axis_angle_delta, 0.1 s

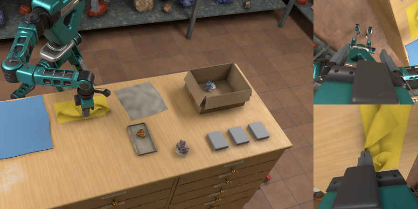R 451 -422 47, -1 0 -100, -70 71 1, 3. L 282 -21 317, 0 0 -100, 0 -100 0, 94. Camera 1009 -1305 1319, -18 64 -74, 90 42 14

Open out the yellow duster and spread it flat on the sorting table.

right position: 1.9 -1.8 0.0; rotation: -0.71 -0.70 -0.12 0.3; gripper: 0.6
left position: 0.0 0.0 0.0
